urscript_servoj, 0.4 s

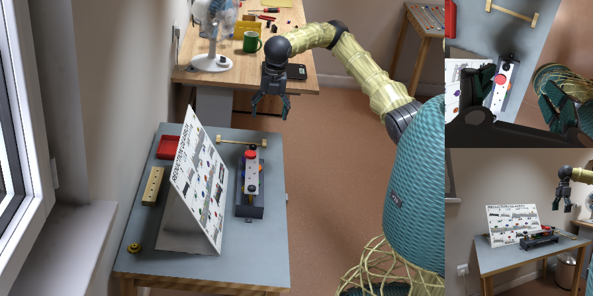R joints 155 79 47 130 -69 -99 153, 488 -398 244, 0 1 -100, -96 26 0, 90. Torso joints 453. Camera 1021 1069 1123, -21 -81 -55, -98 21 7
servoj([2.7003, 1.3780, 0.8187, 2.2628, -1.1958, -1.7293, 2.6772])
rq_move(50)
set_torso([0.453])

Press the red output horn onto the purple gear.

halt
